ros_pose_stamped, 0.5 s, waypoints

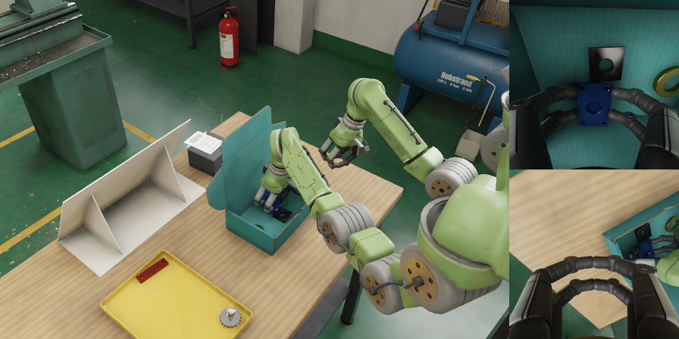R 500 -221 131, 17 14 -97, 39 90 20, 0, tips 19 -6 129, 18 4 130, -18 5 130, -18 -5 131. L 611 -65 22, 14 0 -99, -2 100 0, 43, tips 18 30 131, 18 -29 131, -18 -29 131, -18 29 131. Base. Camera 67 713 1018, 46 -58 -67, -78 -62 0
right_pose: {position: {x: 0.5001, y: -0.2205, z: 0.1314}, orientation: {x: 0.209, y: 0.971, z: 0.089, w: 0.071}}
right_gripper: {position: 0.0000}
right_thumb: {thumb_x: 0.0189, thumb_y: -0.0057, thumb_z: 0.1295}
right_index: {index_x: 0.0184, index_y: 0.0039, index_z: 0.1296}
right_middle: {middle_x: -0.0184, middle_y: 0.0048, middle_z: 0.1304}
right_ring: {ring_x: -0.0184, ring_y: -0.0050, ring_z: 0.1307}
left_pose: {position: {x: 0.6108, y: -0.0647, z: 0.0217}, orientation: {x: -0.012, y: 0.997, z: -0.001, w: 0.072}}
left_gripper: {position: 0.0429}
left_thumb: {thumb_x: 0.0178, thumb_y: 0.0298, thumb_z: 0.1314}
left_index: {index_x: 0.0184, index_y: -0.0291, index_z: 0.1308}
left_middle: {middle_x: -0.0184, middle_y: -0.0289, middle_z: 0.1314}
left_ring: {ring_x: -0.0184, ring_y: 0.0289, ring_z: 0.1313}
base: {forward: 0.0000, left: 0.0000, turn_left: 0.000}

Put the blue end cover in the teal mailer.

right_pose: {position: {x: 0.4998, y: -0.2204, z: 0.1318}, orientation: {x: 0.209, y: 0.971, z: 0.089, w: 0.071}}
right_gripper: {position: 0.0004}
right_thumb: {thumb_x: 0.0187, thumb_y: 0.0081, thumb_z: 0.1197}
right_index: {index_x: 0.0184, index_y: -0.0176, index_z: 0.1136}
right_middle: {middle_x: -0.0184, middle_y: -0.0177, middle_z: 0.1128}
right_ring: {ring_x: -0.0184, ring_y: 0.0181, ring_z: 0.1136}
left_pose: {position: {x: 0.6039, y: -0.0646, z: 0.0085}, orientation: {x: -0.012, y: 1.000, z: 0.001, w: 0.003}}
left_gripper: {position: 0.0281}
left_thumb: {thumb_x: 0.0188, thumb_y: 0.0207, thumb_z: 0.1286}
left_index: {index_x: 0.0174, index_y: -0.0161, index_z: 0.1278}
left_middle: {middle_x: -0.0194, middle_y: -0.0141, middle_z: 0.1247}
left_ring: {ring_x: -0.0194, ring_y: 0.0166, ring_z: 0.1263}
base: {forward: 0.0001, left: 0.0001, turn_left: 0.000}
